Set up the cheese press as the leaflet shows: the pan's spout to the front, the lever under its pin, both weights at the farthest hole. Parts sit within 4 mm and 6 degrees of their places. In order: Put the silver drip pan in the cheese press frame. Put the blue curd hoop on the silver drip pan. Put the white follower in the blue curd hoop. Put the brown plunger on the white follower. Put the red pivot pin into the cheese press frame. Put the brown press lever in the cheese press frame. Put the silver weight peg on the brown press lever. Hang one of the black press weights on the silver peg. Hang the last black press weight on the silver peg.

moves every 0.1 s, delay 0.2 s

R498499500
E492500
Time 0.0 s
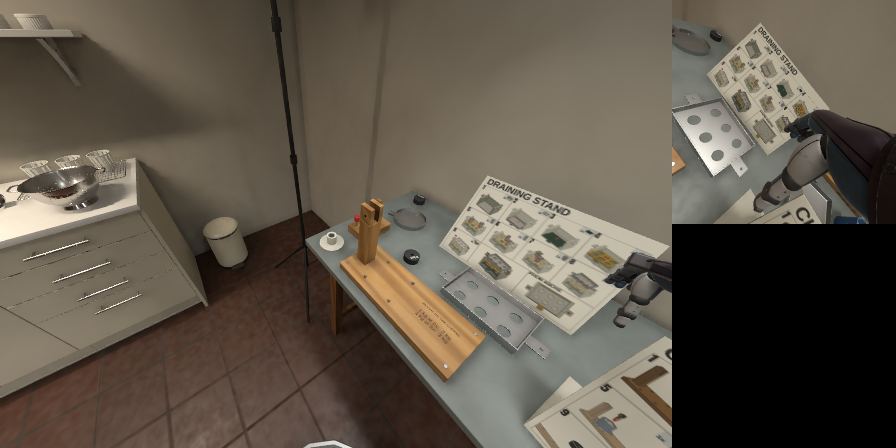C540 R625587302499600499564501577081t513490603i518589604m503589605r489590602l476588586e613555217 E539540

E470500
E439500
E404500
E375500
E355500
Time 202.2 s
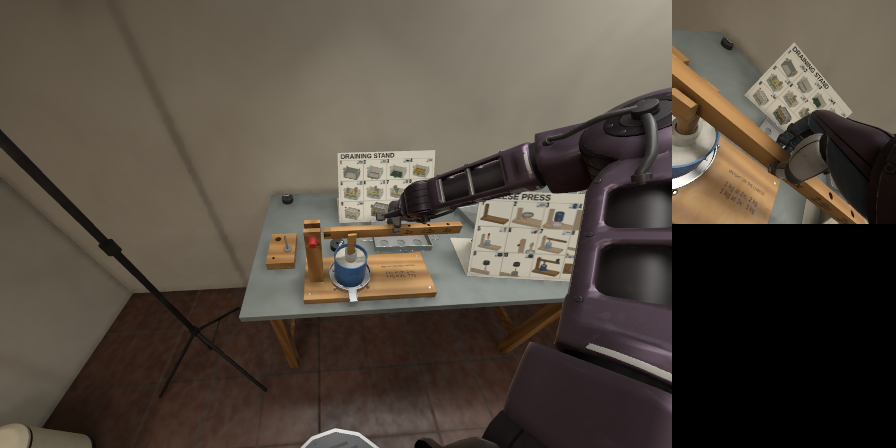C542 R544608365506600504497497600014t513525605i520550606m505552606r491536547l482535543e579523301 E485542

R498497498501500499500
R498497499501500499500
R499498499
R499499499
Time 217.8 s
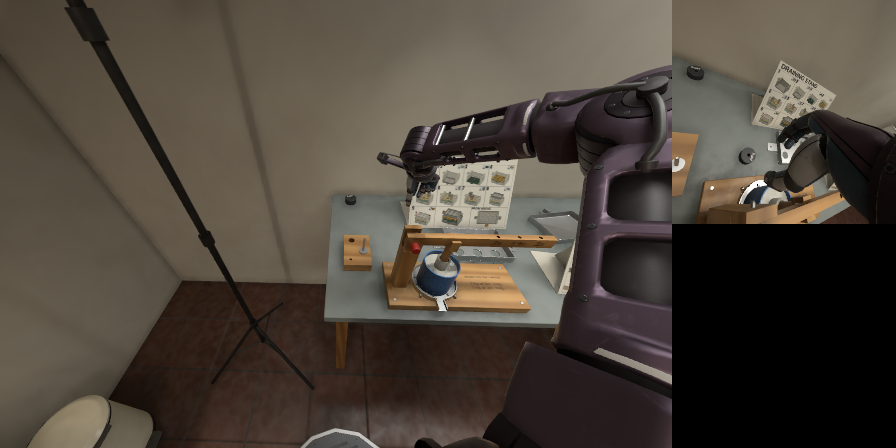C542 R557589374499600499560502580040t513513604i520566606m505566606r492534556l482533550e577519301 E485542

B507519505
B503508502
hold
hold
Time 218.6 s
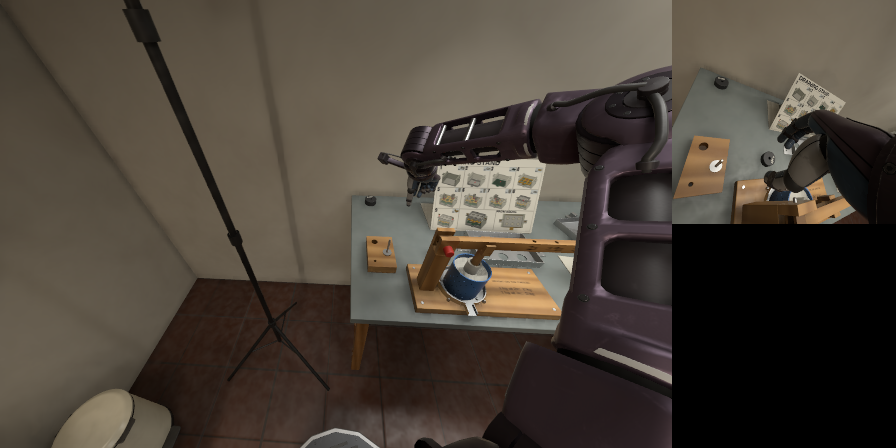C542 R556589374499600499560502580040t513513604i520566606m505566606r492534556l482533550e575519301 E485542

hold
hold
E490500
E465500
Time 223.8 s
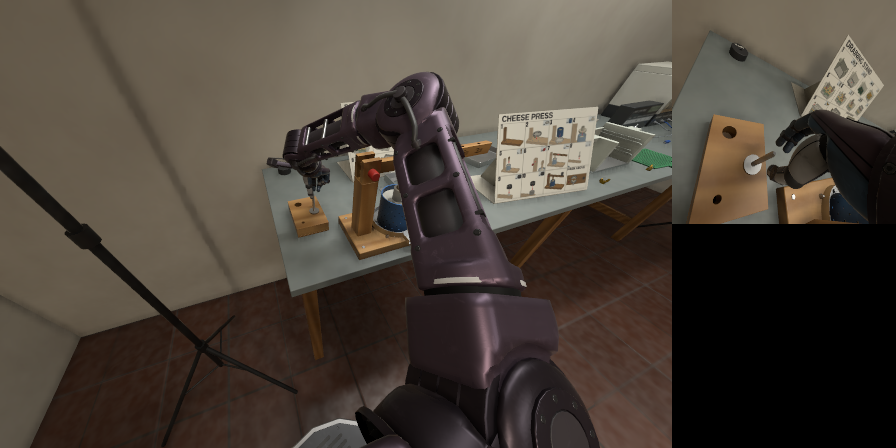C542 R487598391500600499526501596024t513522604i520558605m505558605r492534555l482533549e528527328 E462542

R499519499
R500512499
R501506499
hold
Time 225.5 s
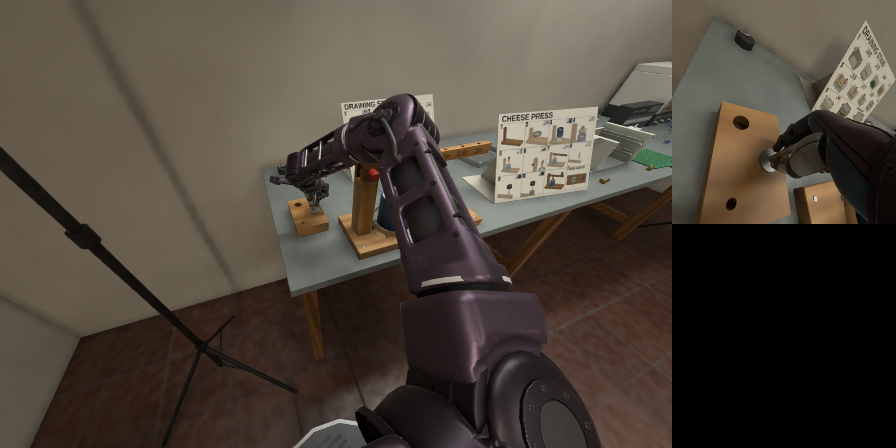C542 R486608391500600499526501596003t513532605i520548605m505547605r492534556l482533550e526531329 E462542

Rt501511496i499496498m500497498r500500499l500500499
Rt502518493i498495497m499495496r500500497l500500498
Rt502518493i498493497m499493496l501500498
Ri498492497l501500498
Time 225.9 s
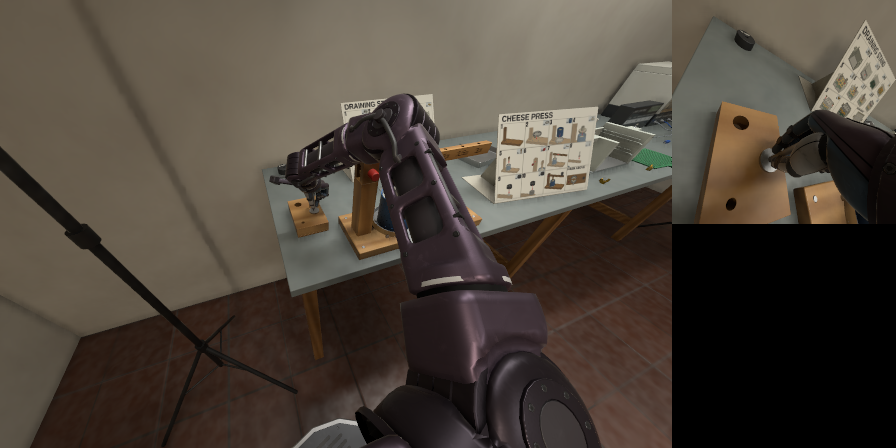C542 R486608391500600499526501596000t513534604i520546605m505545605r492534555l482533550e526531329 E462542

Rt501509496i499494498m500498499r500500498l501500498
Rt501510496i499494498m500498499r500500498l500500498
Rt501512495i498493498m500497499r500500498l500500498
Rt501509496i498496498m500500499l500500499
Rt500496500i500505500m501509502r500500501l500500501
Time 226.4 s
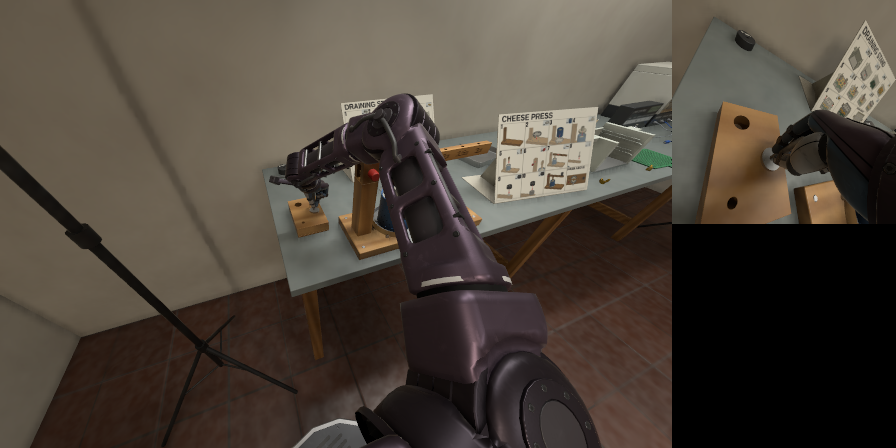C542 R486608391499600499526501596000t513537603i520546605m505542603r492534551l482533546e526531329 E462542

Rt500481501i501513500m501520502r500499502
Rt500477501i500517500m500517502r500500502l500501503
Rt500480501i499515500m500517501r500500502l500500503
Rt500490500m500509500r500500502l500500501
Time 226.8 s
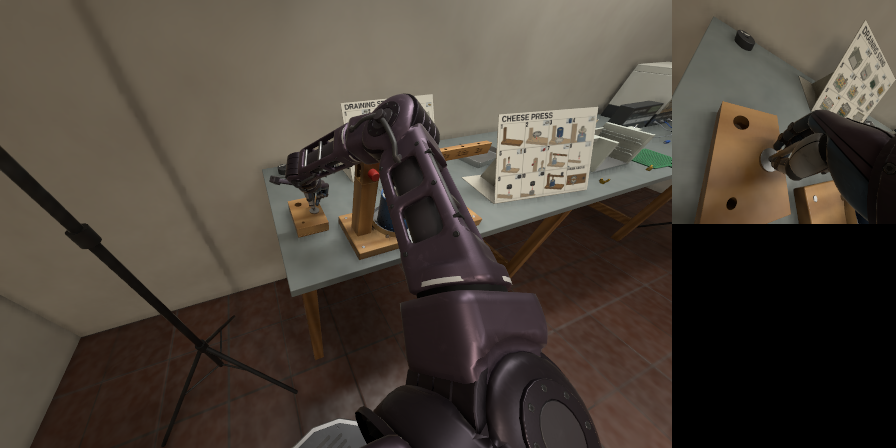C542 R486608391500600499526501596028t513519605i520560605m505559605r492533553l482534548e526531329 E462542

Ri500503500m500505500l500500501
Rr500500501l500500501
Rr500501501
hold
hold
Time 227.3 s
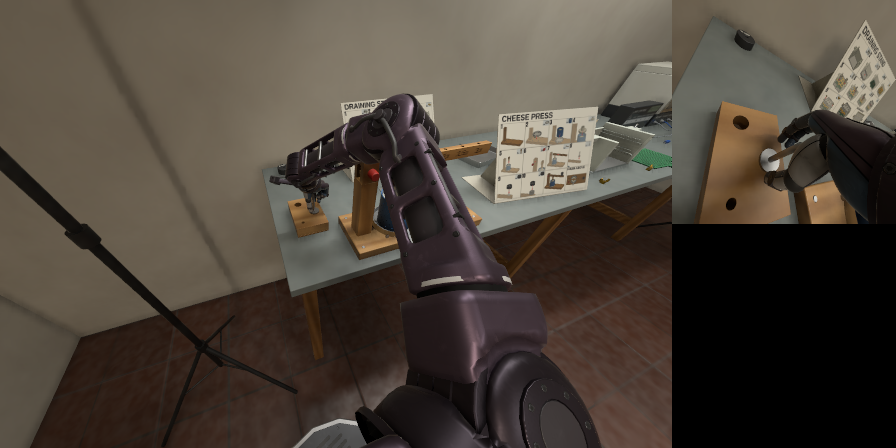C542 R486608391500600499526501596041t513513604i520566605m505566605r492534555l482533550e526531329 E462542

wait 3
R500496499
R500490499
R500482499
R500476498e507492497
R500473498
R500473498
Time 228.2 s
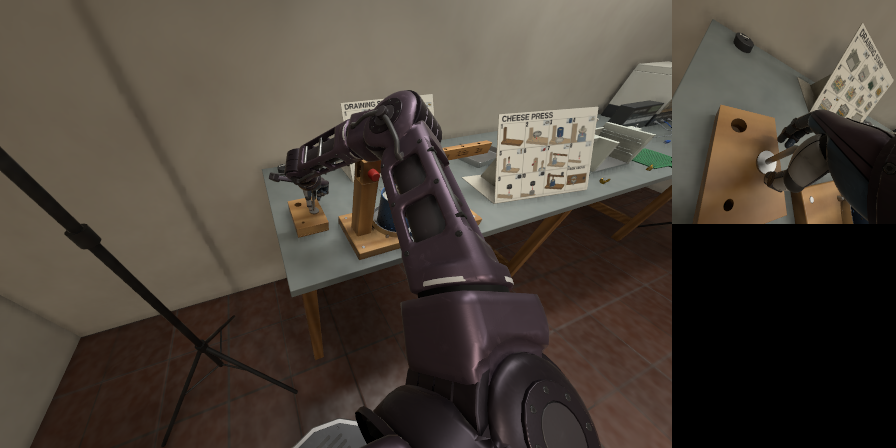C542 R486604391499600499526501596041t513513604i520566605m505566605r492534555l482533550e527528328 E462542

R500479499
R500488499
R500496499
hold
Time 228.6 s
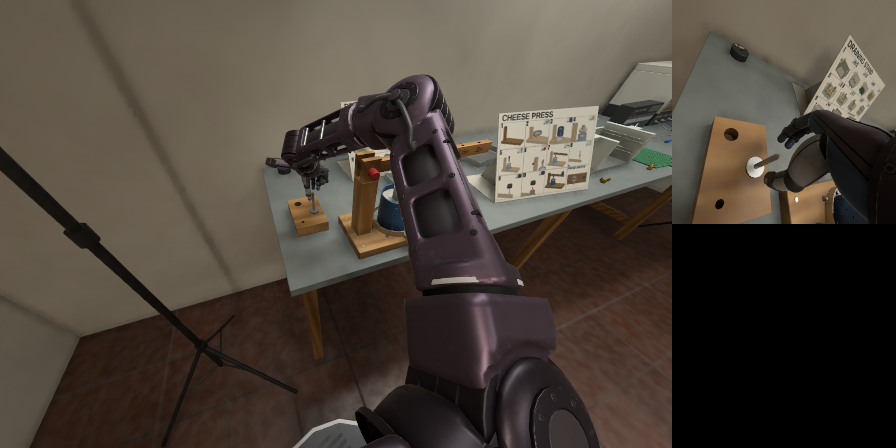C542 R486594391499600499526501596041t513513604i520566605m505566605r492534555l482533550e529525327 E462542

hold
Ri499501500m500499500
Rt500495501i498507501m500492497
Rt500487501i496515501m499478483
Rt500481499i495518499m500473468
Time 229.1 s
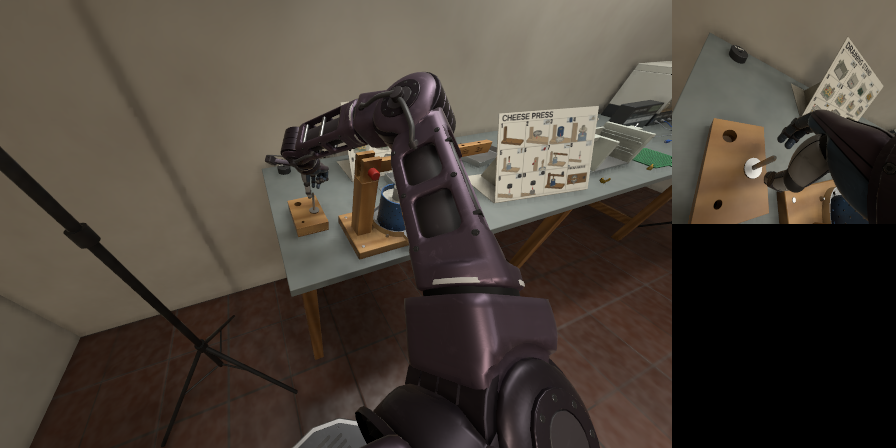C542 R486594391500600499526501596042t513511605i519568606m505564605r492534555l482533550e529524327 E462542

Rt500482498i495515497m501482464
Rm501493476
Rm500499490
Rm500499496
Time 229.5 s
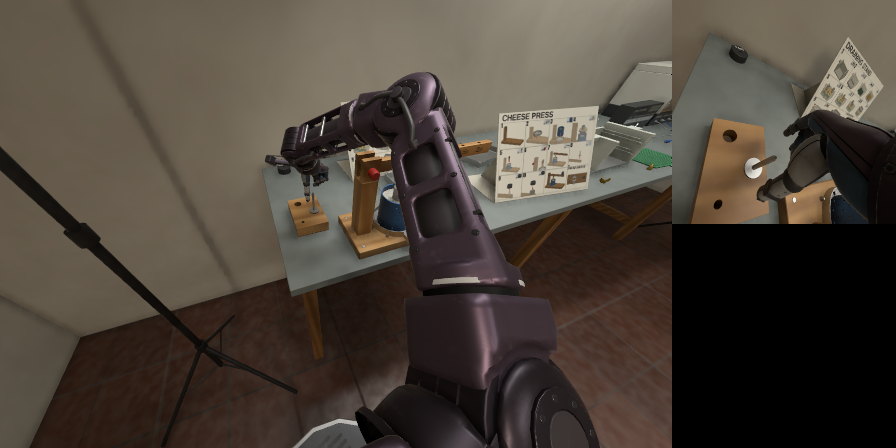C542 R486594391500600499526501596059t512491604i514587604m505537566r492534555l482533550e529524327 E462542

hold
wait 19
R500501499t500508502i499493502
R500503499t500516502i499482502
R500507499t500515501
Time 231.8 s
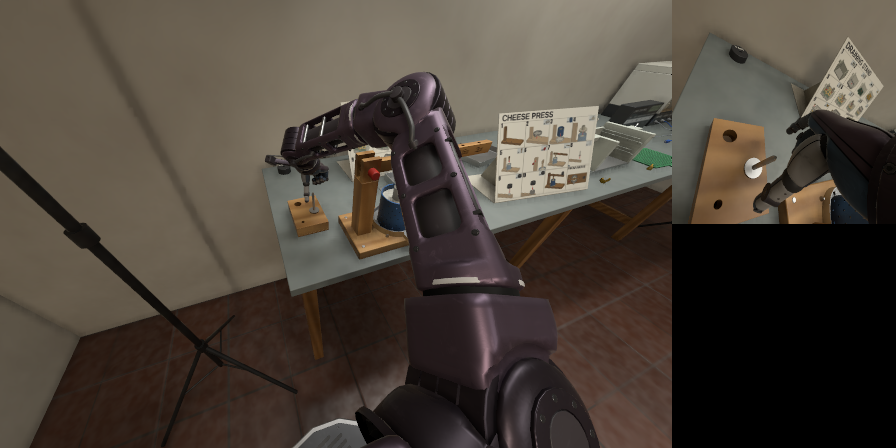C542 R486594391500600499526501596061t512489603i513588604m505536562r492534555l482533550e529525327 E462542

R500509500t500510500i500488500
R500511500t500508499i500490499
R500512500t500511500i500489500
R500512499t500511500i500489500
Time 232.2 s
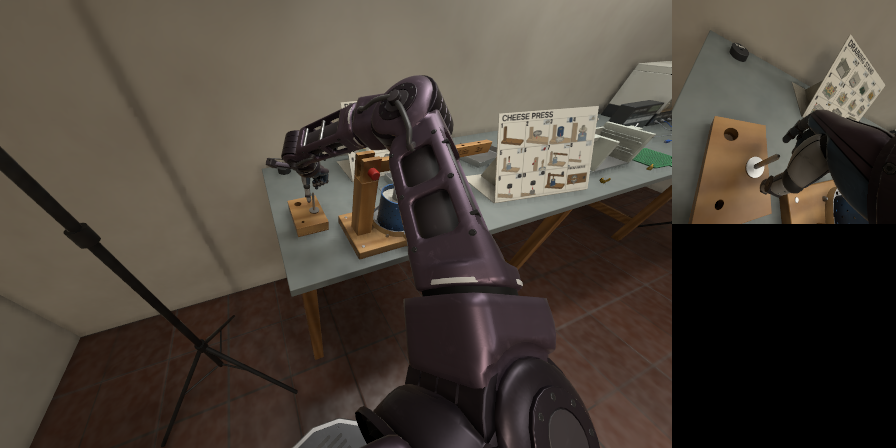C542 R486598392500600499527501596033t513507605i512568605m505536562r492534555l482533550e528526328 E462542

R500510498t500511500i500495500
R500507498t500502500
R500505498t500504499i501493499
Rt500503500i500497500
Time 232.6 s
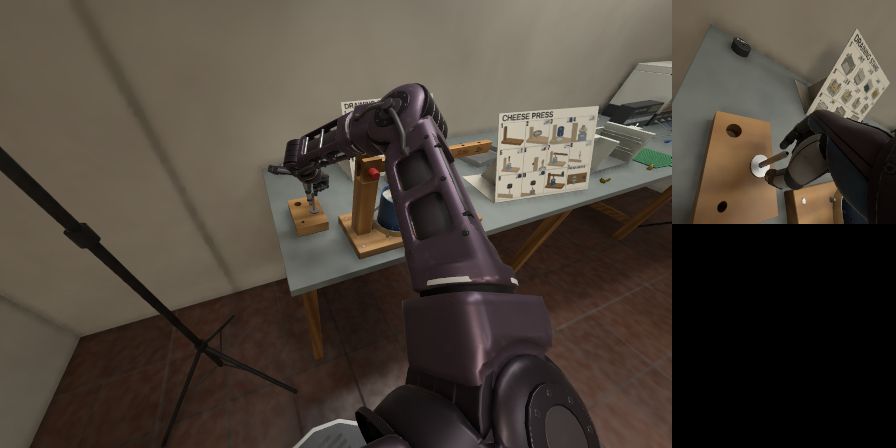C542 R486602392500600499527501596017t513519605i512559605m505536562r492534555l482533550e527528328 E462542

Rt501506499i501496499
Rt500502500i500501500
Rt500504499i500495499
Rt500499500i500502500
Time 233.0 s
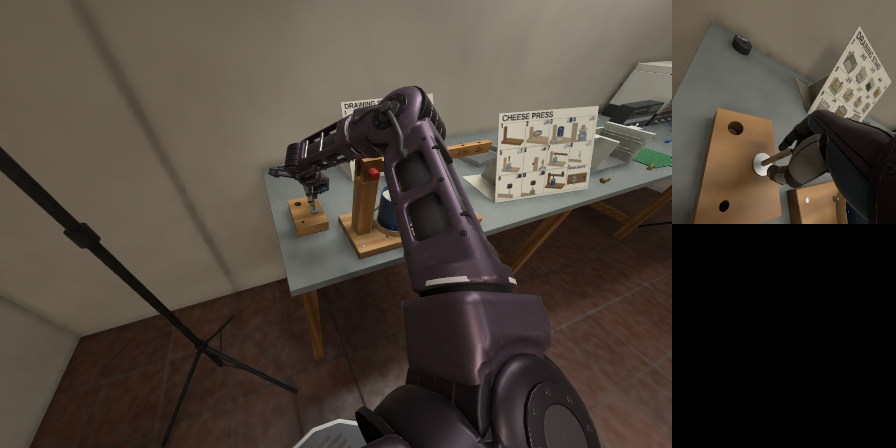C542 R487603392500600499526501596011t513522604i513555605m505536562r492534555l482533550e527528329 E462542

Rt500505499i500497499m500500499
Rt500498501i500503501m500501500
Rt500503501i500499501
Rt500503501m500500501
Rt500505500i500496500
Rt500506500i500496500
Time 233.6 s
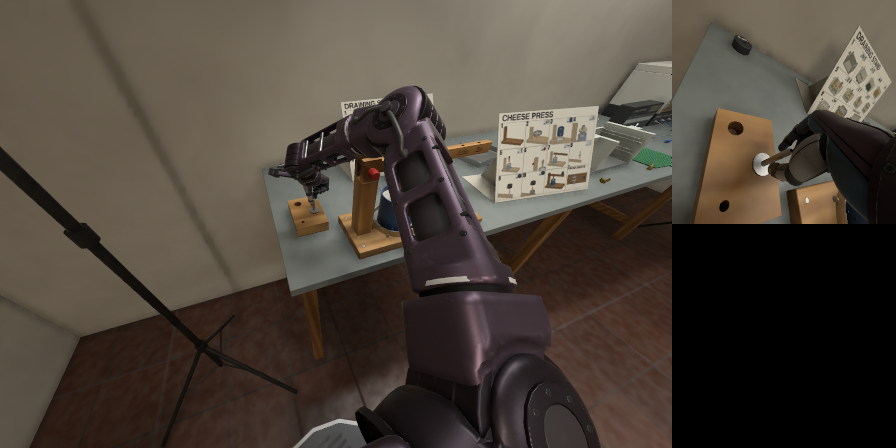C542 R486603392500600499526501596006t513526605i513554605m505537562r492534555l482533550e527528329 E462542

Rt500505500i500496500
Rt499505500i500496500
Rt499506500i500495500
Rt500501499
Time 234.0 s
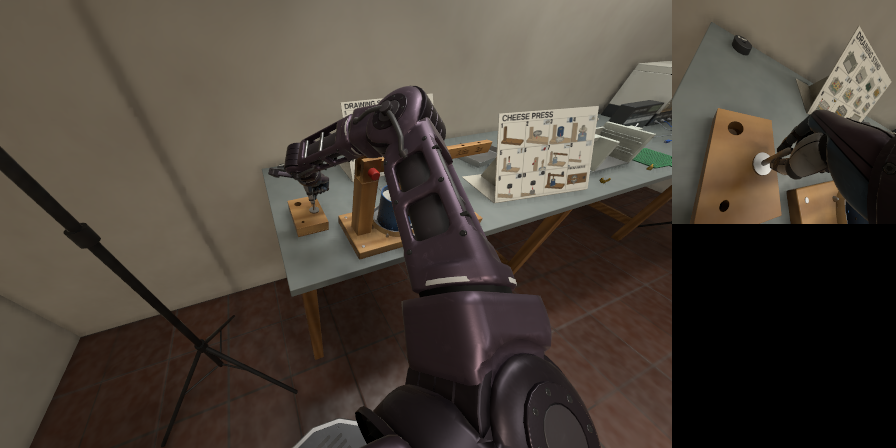C542 R486603392500600499526501596000t513531605i513550605m505536563r492534555l482533550e527528329 E462542

Rt501505498i501496498m500500499
Rt502510496i502492497m500500497r500500498l500500498
Rt502513495i502491496
Rt501512496m500500497r500500497l501500498
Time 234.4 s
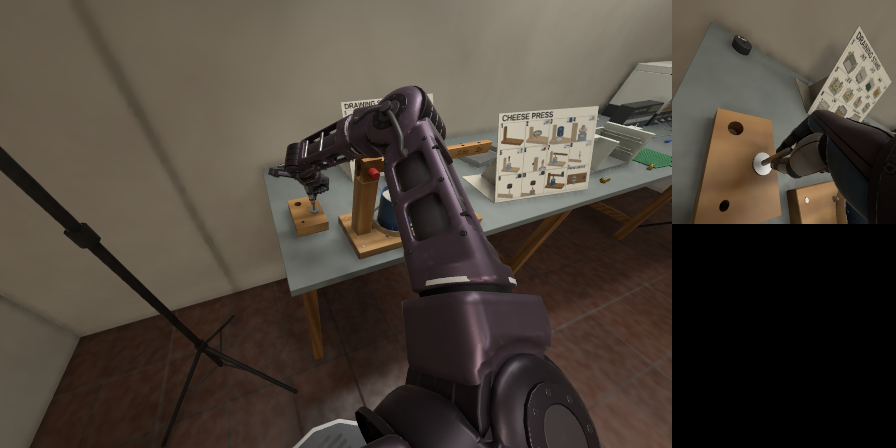C542 R487603392500600499526501596000t513532605i514548605m505536561r492534555l482533550e527528329 E462542

Ri501490496m500500497l501500498
Rt501510497r500500498
Rm500500497r500500498l500500498
hold
R500498499m500500497r500500498l500500498
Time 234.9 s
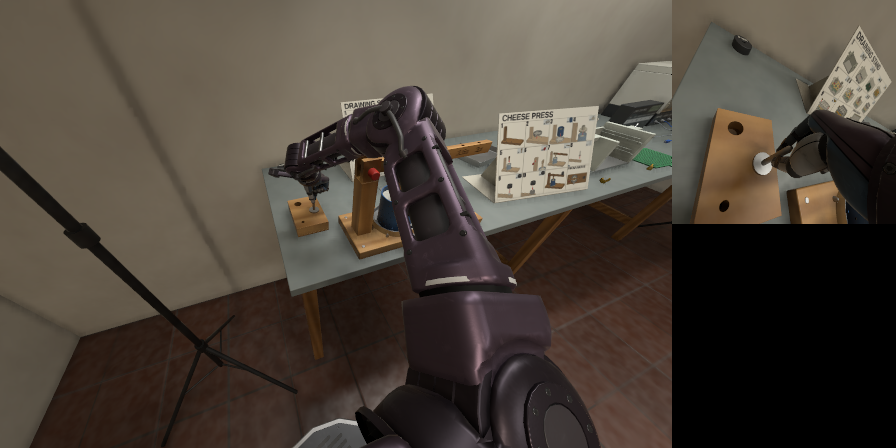C542 R486603392500600499526501596000t513533604i513548605m505537558r492534551l483533547e527528329 E462542

R500496499
R500494498m500500498r500501498l500501498
R500492498
R500493498
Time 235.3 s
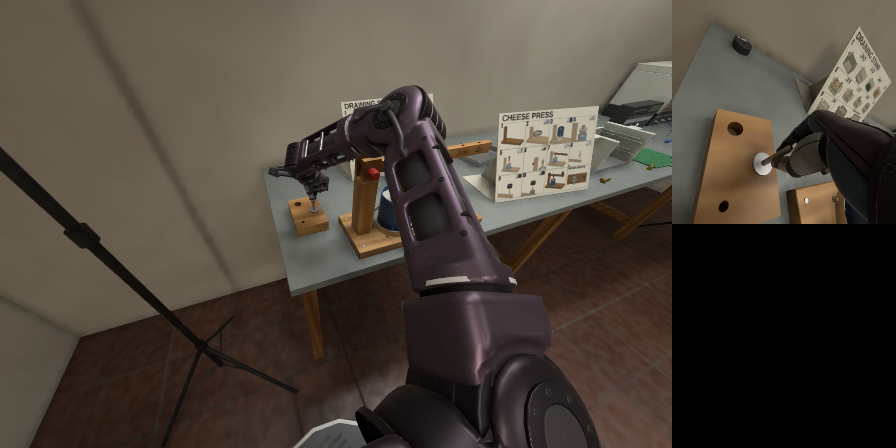C542 R487601392500600499526501596000t513533605i513548605m506537554r492534549l482534544e527528328 E462542

R500493499m500501499r499501499l500501499
hold
hold
hold
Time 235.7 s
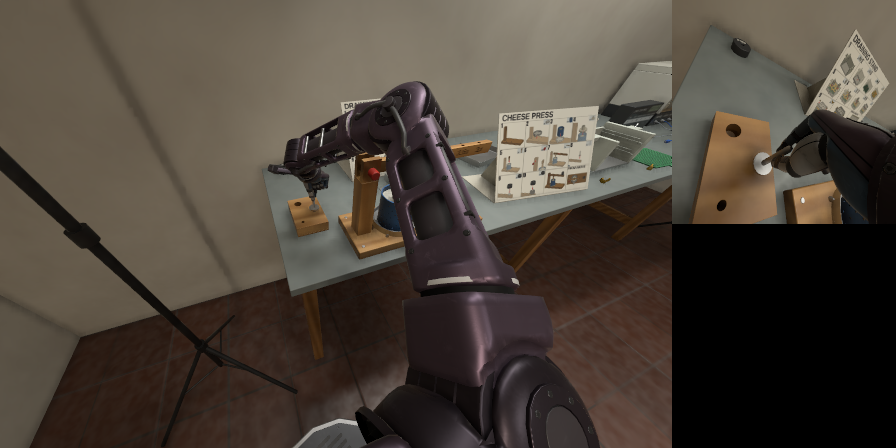C542 R487600392500600499526501596000t513533605i513548605m506538553r491535547l482535543e527527328 E462542

R499498498
R499496498
R499491498e501494501
R500485499e501487501
R500478499e501480501
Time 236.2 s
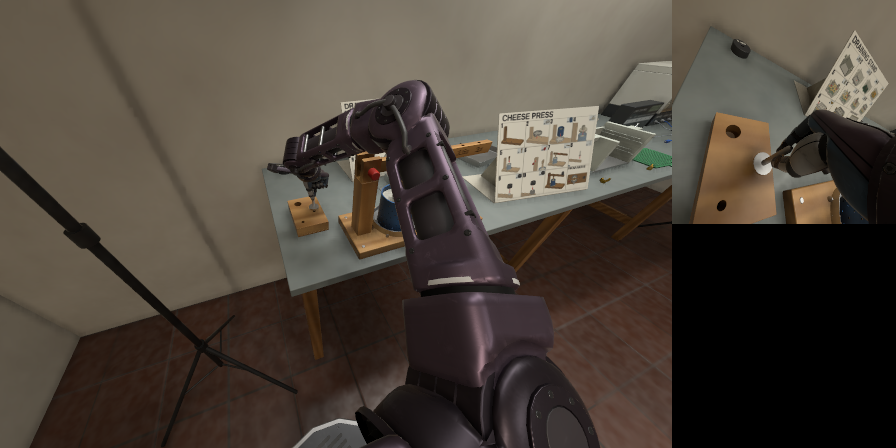C542 R486599391500600499526501596000t513533605i513548605m506538553r491535547l482535543e528527328 E462542

R500474499e501476500
R500469498e501473499
R500471498e501474499
R500474498e501477500
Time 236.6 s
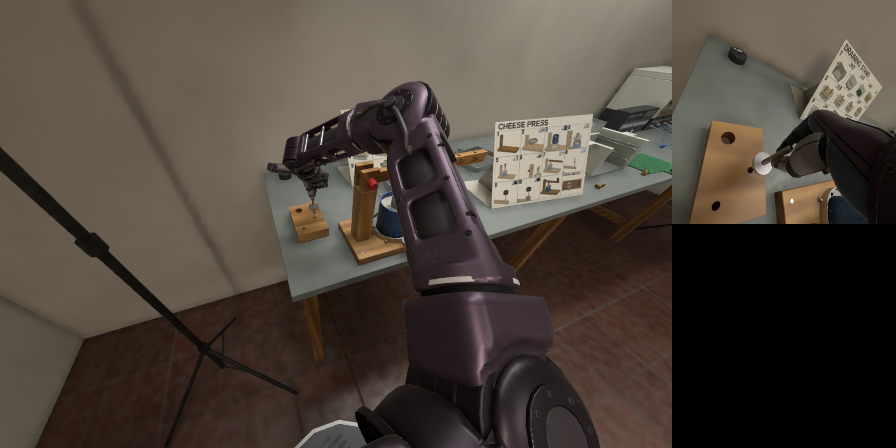C542 R486598392499600499526501596000t513533605i513548605m506538553r491535547l482535543e528528328 E462542

R500476499e501478500
R500477499e500479500
R500478499e500479500
R500478498e500479501
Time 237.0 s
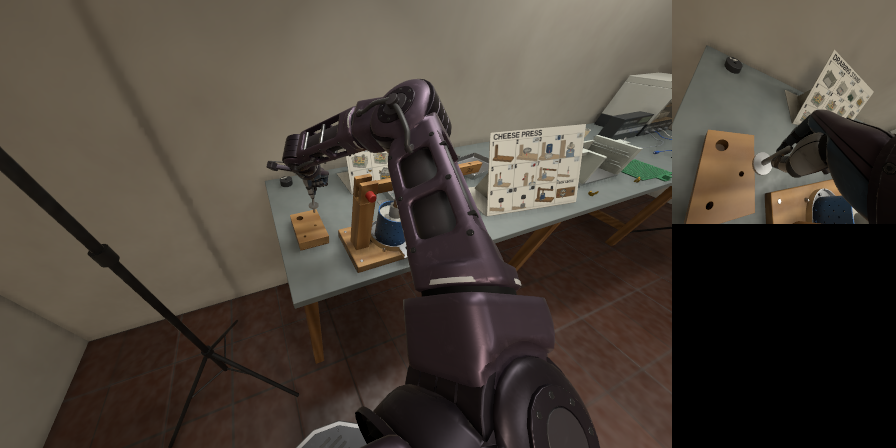C542 R486598392499600499526501596000t513533605i513548605m506538553r491535547l482535543e528526328 E462542

R500476498e501477501
R500475498e500476501
R500473498e500475500
R500475499e500477500
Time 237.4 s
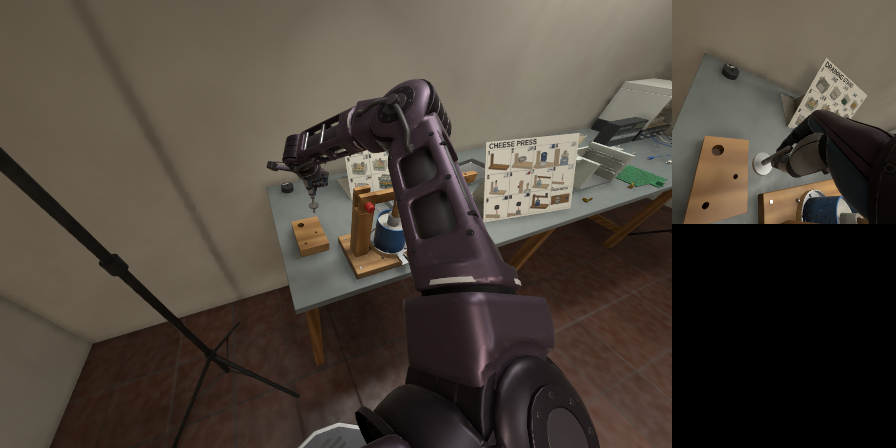C542 R486598392500600499526501596000t513533605i513548605m506538553r491535547l482535543e528526328 E462542

R500476499e500478500
R500477499e500479501
R499476498e500477500
R500476498e500478501
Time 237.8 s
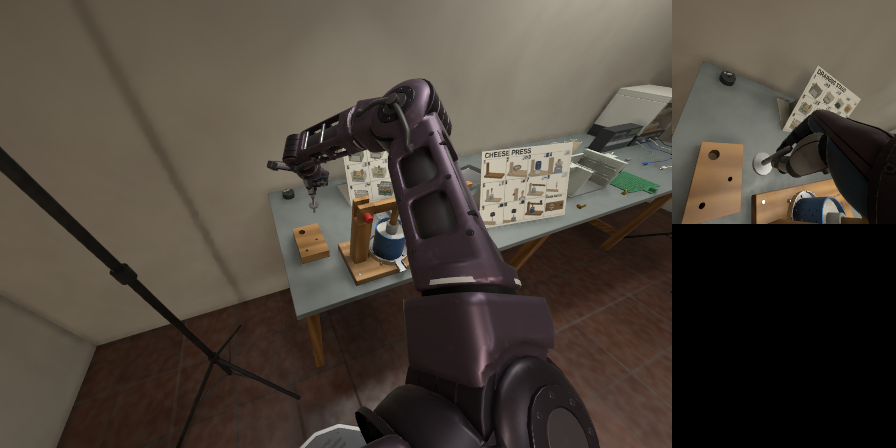C542 R487598392500600499526501596000t513533605i513548605m506538553r491535547l482535543e528526328 E462542

R500476498e500478500
R500478498e501480500
R500480498e500481501
R500483498e499482502
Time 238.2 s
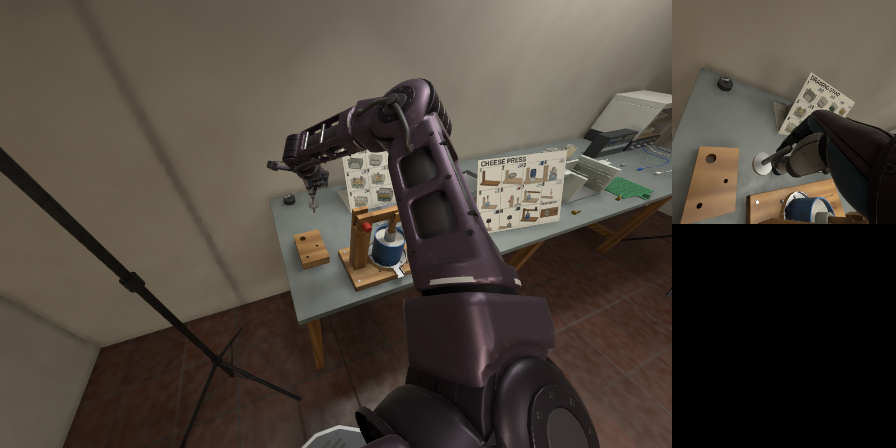C542 R486598392500600499526501596000t513533605i513548605m506538553r491535547l482535543e528527328 E462542

R500488499e499486502
hold
hold
hold
